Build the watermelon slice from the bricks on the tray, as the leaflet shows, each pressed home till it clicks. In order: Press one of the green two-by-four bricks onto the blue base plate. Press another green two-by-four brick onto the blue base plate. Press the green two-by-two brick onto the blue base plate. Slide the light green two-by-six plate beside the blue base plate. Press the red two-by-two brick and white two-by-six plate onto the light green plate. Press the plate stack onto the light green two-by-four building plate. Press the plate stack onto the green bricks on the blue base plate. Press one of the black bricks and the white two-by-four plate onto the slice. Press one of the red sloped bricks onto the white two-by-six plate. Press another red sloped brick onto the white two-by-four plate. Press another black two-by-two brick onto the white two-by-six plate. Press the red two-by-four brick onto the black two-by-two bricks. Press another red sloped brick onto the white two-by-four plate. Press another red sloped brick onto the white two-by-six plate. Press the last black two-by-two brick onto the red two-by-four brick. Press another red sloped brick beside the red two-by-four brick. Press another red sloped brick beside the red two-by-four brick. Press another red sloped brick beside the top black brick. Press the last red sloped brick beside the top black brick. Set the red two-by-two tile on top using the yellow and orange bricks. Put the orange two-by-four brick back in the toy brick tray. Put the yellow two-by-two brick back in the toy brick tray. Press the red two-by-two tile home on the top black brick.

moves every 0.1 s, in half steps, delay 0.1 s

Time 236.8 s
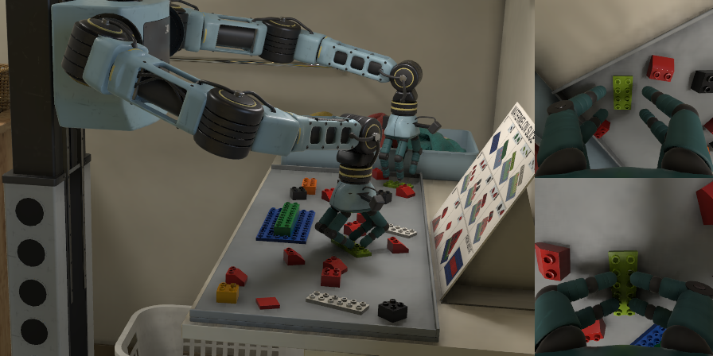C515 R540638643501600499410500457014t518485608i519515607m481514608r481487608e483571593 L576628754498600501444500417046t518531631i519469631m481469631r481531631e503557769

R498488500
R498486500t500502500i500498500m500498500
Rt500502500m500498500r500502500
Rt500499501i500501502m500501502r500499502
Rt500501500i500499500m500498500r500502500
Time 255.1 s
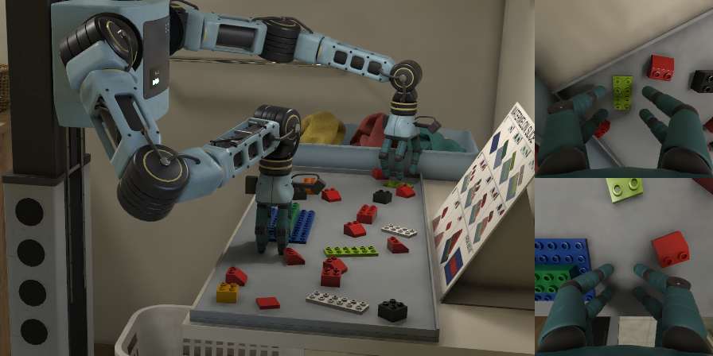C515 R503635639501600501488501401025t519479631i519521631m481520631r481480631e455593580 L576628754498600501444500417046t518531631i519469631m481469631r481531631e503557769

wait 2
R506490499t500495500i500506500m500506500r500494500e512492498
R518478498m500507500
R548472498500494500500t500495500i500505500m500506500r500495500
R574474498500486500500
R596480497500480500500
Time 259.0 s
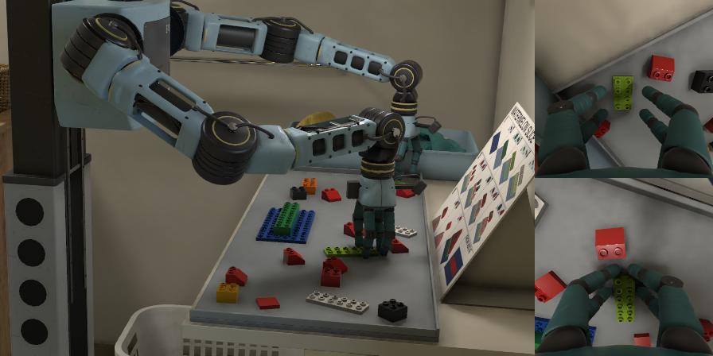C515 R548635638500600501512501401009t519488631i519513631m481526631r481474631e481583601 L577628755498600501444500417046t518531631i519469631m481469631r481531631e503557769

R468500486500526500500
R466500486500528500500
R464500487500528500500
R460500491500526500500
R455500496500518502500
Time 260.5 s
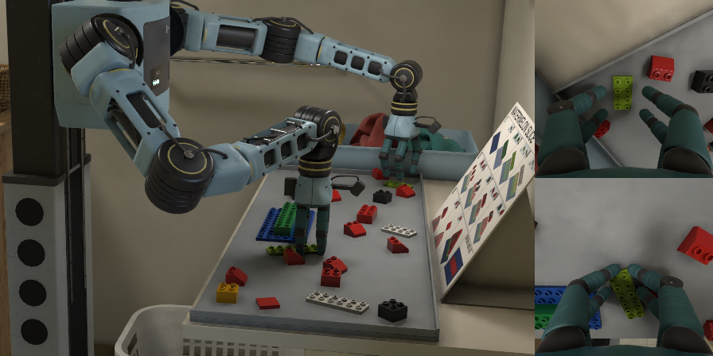C515 R520634637501600501487501401009t519488631i519513631m481526631r481474631e465591585 L576628754498600501444500417046t518531631i519469631m481469631r481531631e503557769

R440502504
R440502506
R442502506
R442500506
R442500506
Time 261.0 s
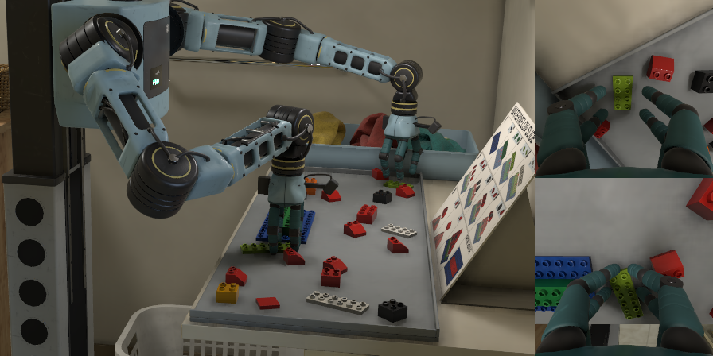C515 R508634639501600501487501401009t519488631i519513631m481526631r481474631e459592581 L576628754498600501444500417046t518531631i519469631m481469631r481531631e503557769

R450500505500500500500
R460500503
R474500501
hold
hold
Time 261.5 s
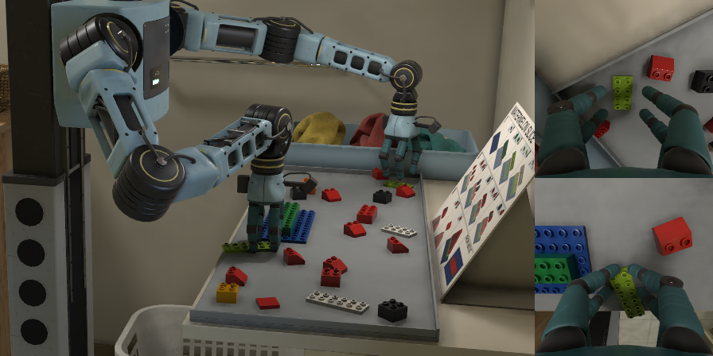C515 R499634639501600501487501401009t519488631i519513631m481526631r481474631e454592578 L576628754498600501444500417046t518531631i519469631m481469631r481531631e503557769

hold
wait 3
R496500501
R492500501
R486500502
R480500501
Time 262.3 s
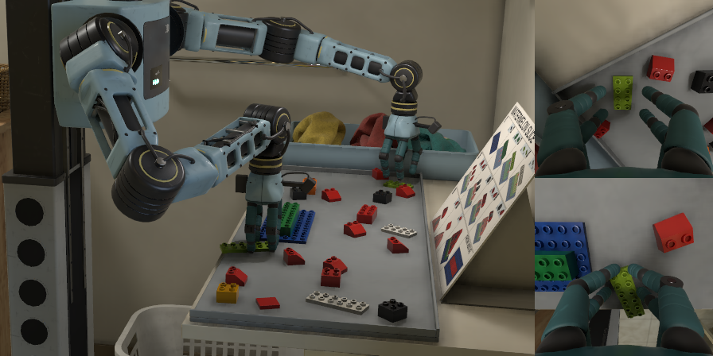C515 R499634640501600501487501401009t519488631i519513631m481526631r481474631e454592578 L576628754498600501444500417046t518531631i519469631m481469631r481531631e503557769

R478500501
R476500501
R476502503
R476502503
R480500503
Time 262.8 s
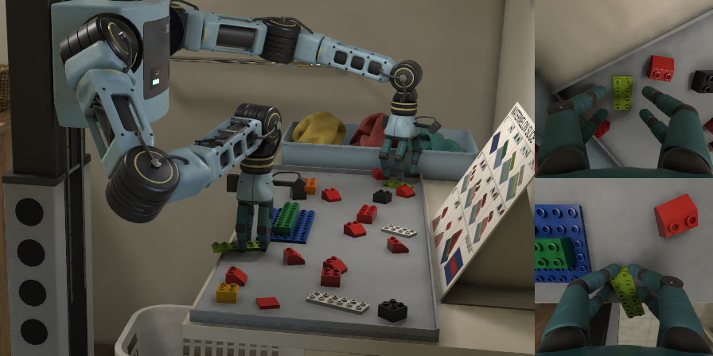C515 R494634640501600501487501401009t519488631i519513631m481526631r481474631e452593577 L576628754498600501444500417046t518531631i519469631m481469631r481531631e503557769

R484500500
hold
hold
hold
R498502500
hold
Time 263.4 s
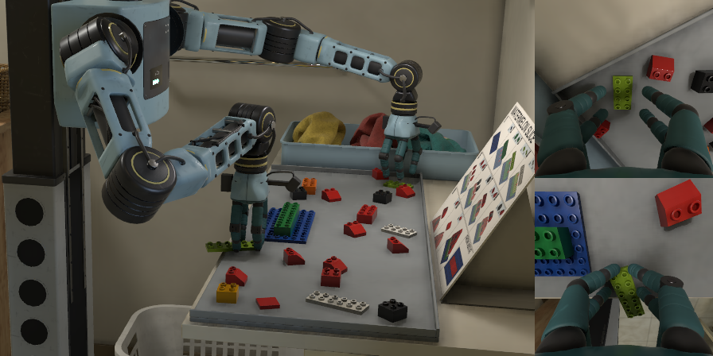C515 R492634640501600501487501401009t519488631i519513631m481526631r481474631e451593577 L576628754498600501444500417046t518531631i519469631m481469631r481531631e503557769

hold
R500494500
R502488500
R502480500
R500474498
R498478498
hold
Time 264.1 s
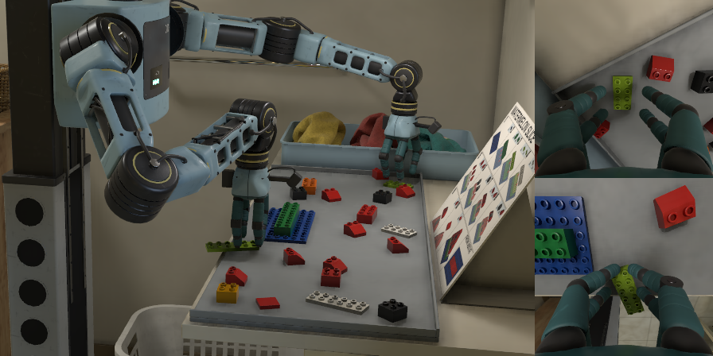C515 R493632640501600501487501401009t519488631i519513631m481526631r481474631e452592577 L576628754498600501444500417046t518531631i519469631m481469631r481531631e503557769

hold
hold
hold
R486500498500494500500t500484500i500516500m500503500r500498500
R471500496500488500500t500482500i500517500m500504500r500496500e490490485
R449500493500478500500
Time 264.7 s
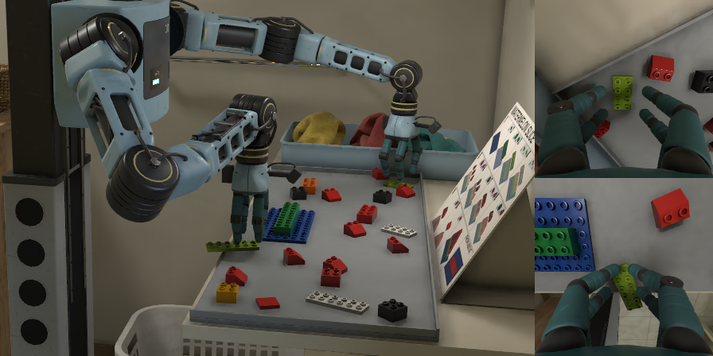C515 R492630640501600501488501401013t519486631i519514631m481526631r481474631e452592577 L576628754498600501444500417046t518531631i519469631m481469631r481531631e503557769

R430500489500470500500
R420500486500464500500
R428500487500468502500
R453500492500478502500
R475500497
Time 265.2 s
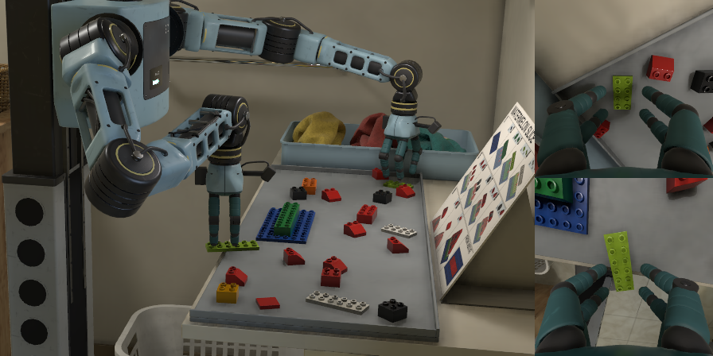C515 R479630638501600501508501400043t519470631i519530631m481529631r481470631e445588570 L576628754498600501444500417046t518531631i519469631m481469631r481531631e503557769

hold
R496500501
hold
hold
R496500499499498504500
R494500499499498506500
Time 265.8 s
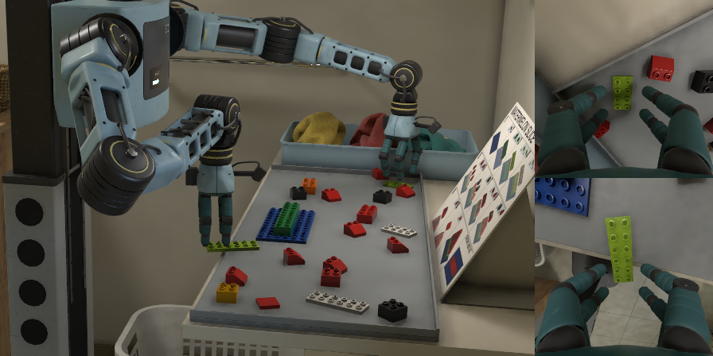C515 R476630638500600501513501401044t519470631i519530631m481529631r481470631e443587569 L576628754498600501444500417046t518531631i519469631m481469631r481531631e503557769

R490500499498496512500
R486500500496494519500
R484502498497492523500
R484504498495492523500
R486508498497492521500
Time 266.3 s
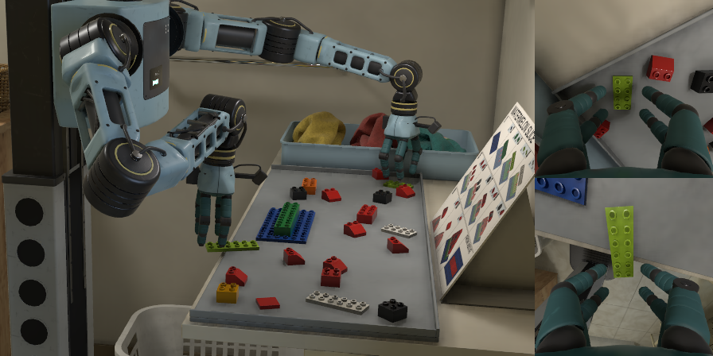C515 R474631638490600499516500401044t519470631i519530631m481529631r481470631e445588571 L576628754498600501444500417046t518531631i519469631m481469631r481531631e503557769

R488512500498494516500
R490516499
R492520499499498504500
R494520499
R496516499
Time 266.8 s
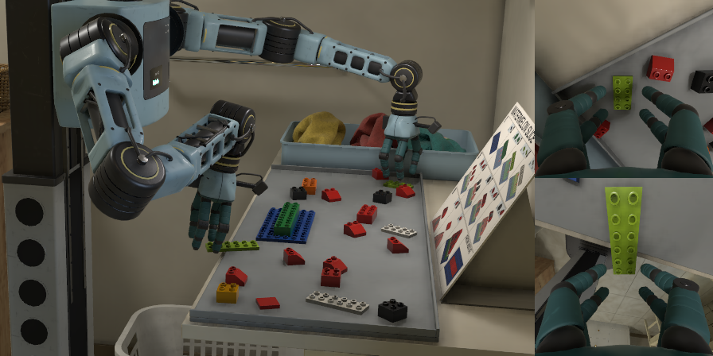C515 R472633637480598497520501402044t519470631i519530631m481529631r481470631e447590573 L576628754498600501444500417046t518531631i519469631m481469631r481531631e503557769

R498510498
hold
hold
hold
hold
R502502500
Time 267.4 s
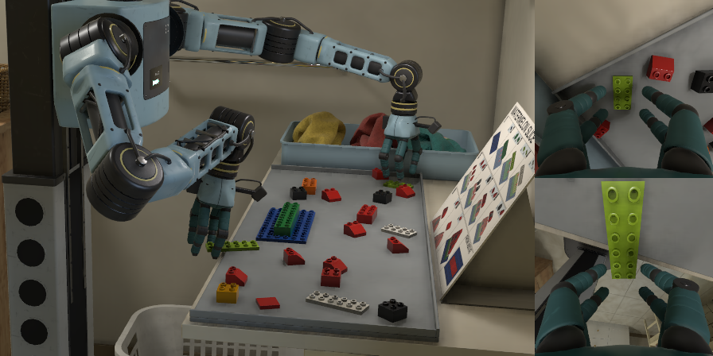C515 R472636637480598496520500402044t519470631i519530631m481529631r481470631e446591573 L576628754498600501444500417046t518531631i519469631m481469631r481531631e503557769

R504504501500502500500
hold
hold
hold
Rt500505500i500495500m500495500r500505500
hold
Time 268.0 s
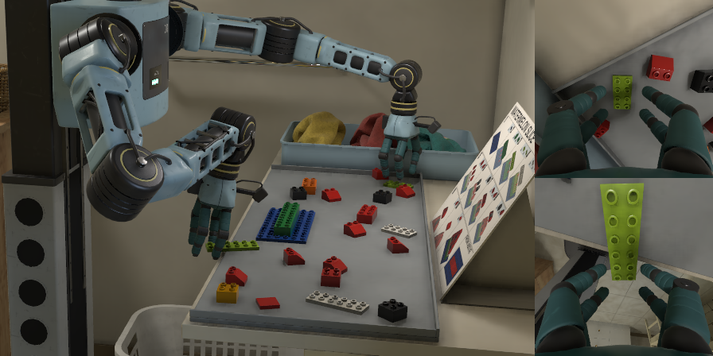C515 R472636637480598496519500402043t519470631i519529631m481529631r481470631e446591573 L576628754498600501444500417046t518531631i519469631m481469631r481531631e503557769

Rt500505500m500495500r500505500
Rt500505500i500495500m500495500r500505500
R500500500t500505500i500495500m500495500r500505500
Rt500505500m500495500r500505500
Rt500506500i500495500m500495500r500505500
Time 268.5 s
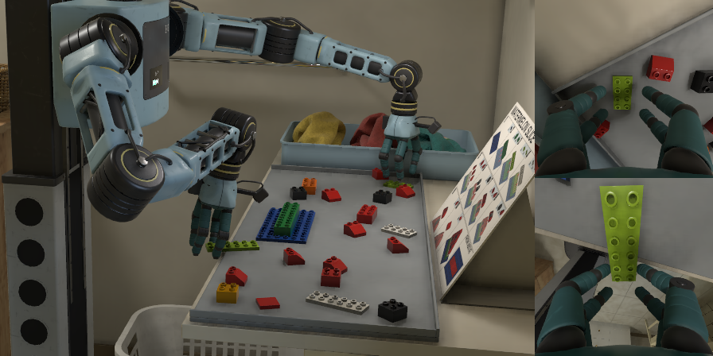C515 R472636637480598496519500402030t519477631i519524631m481523631r481477631e446591573 L576628754498600501444500417046t518531631i519469631m481469631r481531631e503557769

Rt500506500i500495500m500495500r500505500
Rt500506500i500495500m500495500r500505500
Rt500507499i500494500m500495500r500505500
Rt500507499i500494499m500495500r500505500
Rt500506500i500494500m500495500r500505500
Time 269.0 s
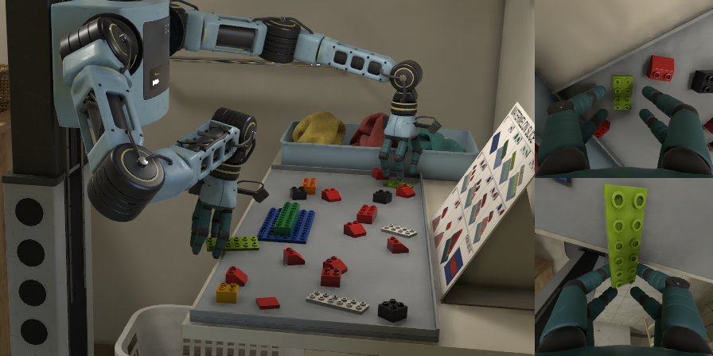C515 R473636637480598496519500402019t519484632i519519632m481516631r481484631e446591573 L576628754498600501444500417046t518531631i519469631m481469631r481531631e503557769

Rt500505500i500494500m500495500r500505500
Rt500505500i500494500m500495500r500505500
Rt500506500i500494500m500495500r500505500
Rt500505500i500494500m500495500r500505500
Ri500494500m500495500r500505500
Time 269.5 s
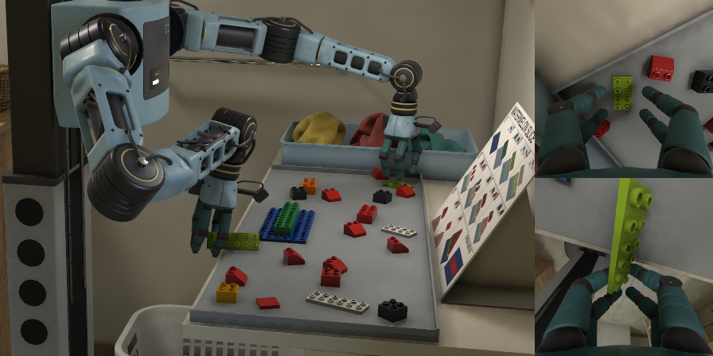C515 R472636637480598496519500402003t519492631i519512631m481509631r481490631e446591573 L576628754498600501444500417046t518531631i519469631m481469631r481531631e503557769

Ri500494500r500504500
Rt500504498i500494497m500495498r500505498
Rt500507497i500491496m500491496r500509496
Rt500508496i500489494m500489494r500511494
Rt500509495i500487493m500487493r500513493
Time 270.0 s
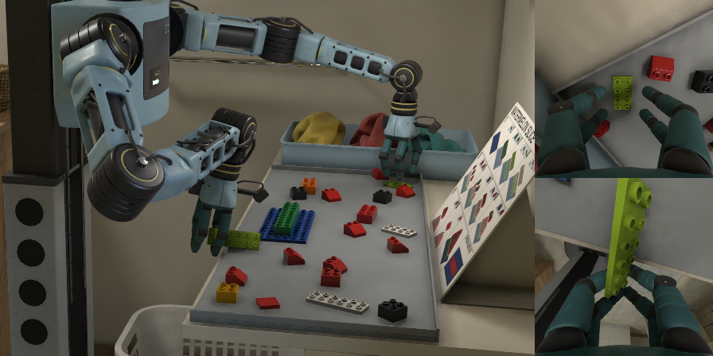C515 R472636637480598496519500402000t519496631i519507631m481505631r481494631e446591573 L576628754498600501444500417046t518531631i519469631m481469631r481531631e503557769

Rt500508496
hold
Rt500506497i500489495m500489495r500511495
Rt500501499i500495498m500496498r500504498
Rt500495500i500502500m500504500r500497500
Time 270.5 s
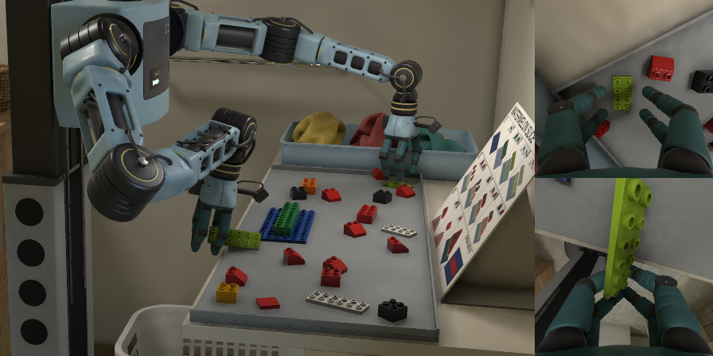C515 R472636637480598496519500402000t519496631i519506630m481504630r481495630e446591573 L576628754498600501444500417046t518531631i519469631m481469631r481531631e503557769

Rt500494501i500505501m500506501r500495501
hold
hold
Rt500499500r500498500
hold
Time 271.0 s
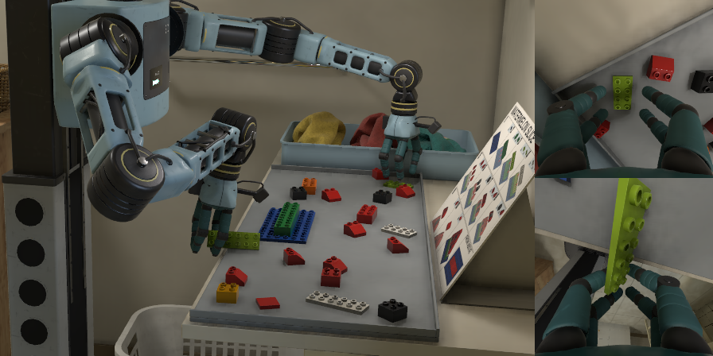C515 R472636637480598496519500402004t519490632i519510631m481510631r481491631e446591573 L576628754498600501444500417046t518531631i519469631m481469631r481531631e503557769

hold
hold
Rt500497500i500503500m500503500r500497500
hold
Rr500498500
Ri500501500
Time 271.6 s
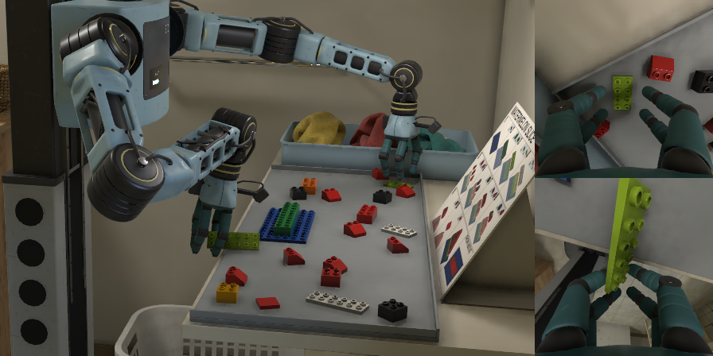C515 R472636637480598496519500402008t519488631i519512631m481512631r481488631e446591573 L576628754498600501444500417046t518531631i519469631m481469631r481531631e503557769

hold
hold
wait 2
Rt500498500i500503500m500502500r500497500
hold
Ri500502500m500502500
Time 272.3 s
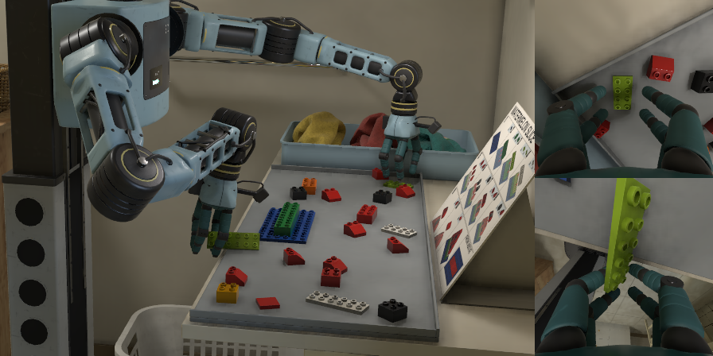C515 R472636637480598496519500402012t519486631i519514631m481514631r481486631e446591573 L576628754498600501444500417046t518531631i519469631m481469631r481531631e503557769

Rr500499500
hold
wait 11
Rt500497500i500503500m500503500r500497500
hold
Rr500498500
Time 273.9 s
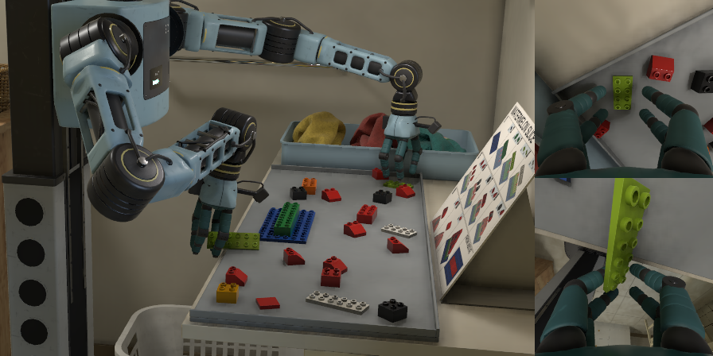C515 R472636637480598496519500402015t519484631i519516631m481516631r481484631e446591573 L576628754498600501444500417046t518531631i519469631m481469631r481531631e503557769

hold
hold
hold
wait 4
Rt500497500i500503500m500503500r500497500
hold
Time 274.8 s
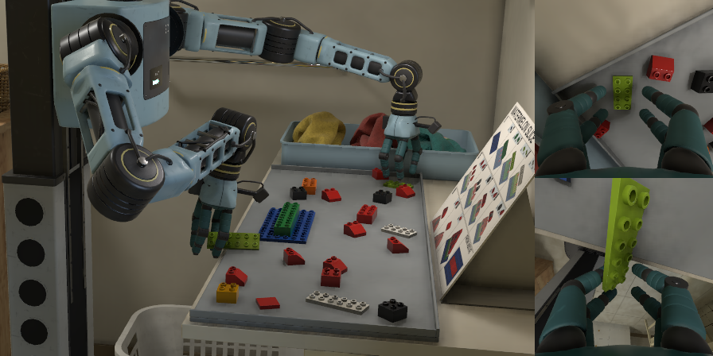C515 R472636637480598496519500402020t519482631i519518631m481518631r481482631e446591573 L576628754498600501444500417046t518531631i519469631m481469631r481531631e503557769

hold
hold
hold
hold
hold
hold
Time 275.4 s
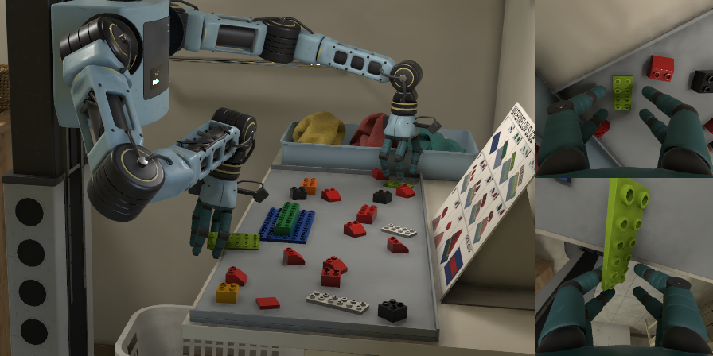C515 R472636637480598496519500402026t519479631i519521631m481521632r481479631e446591573 L576628754498600501444500417046t518531631i519469631m481469631r481531631e503557769

hold
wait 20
Rt500496500i500504500m500505500r500495500
R498500502500502500500
R499500504500504500500i500504500
R499500506500506500500i500504500
